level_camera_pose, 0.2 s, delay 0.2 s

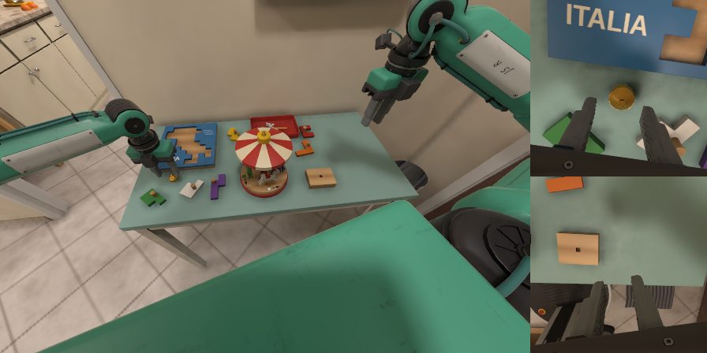R 279 282 392, 0 100 0, 95 0 32, 27. L -323 463 358, 0 100 0, 100 0 8, 46. Camera 511, 0 80 59, 100 0 0
R570570348500600500595500532027 L419616340500600500600500508046

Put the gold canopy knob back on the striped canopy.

L419617340500600500600500508039
